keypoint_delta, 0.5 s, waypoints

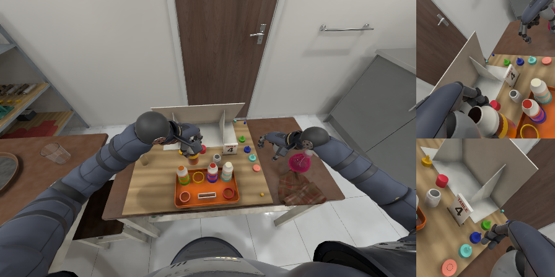R 260 550 378, 0 100 0, -47 0 88, 60, tips 15 9 124, 24 84 126, 7 84 125, -10 40 66, -21 39 59. L -59 438 314, 0 100 0, -49 -1 -87, 37, tips 15 -19 124, 25 -73 125, 6 -71 125, -10 -43 56, -22 -42 51. Base. Camera 702, 0 77 64, 100 0 0

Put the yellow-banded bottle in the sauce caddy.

R500500500501499496497499503t500500500i500501500m500500500r500500499l500500500 L512605498509501513495500489t503479495i498511498m500509497r500500500l500500500 B500500500
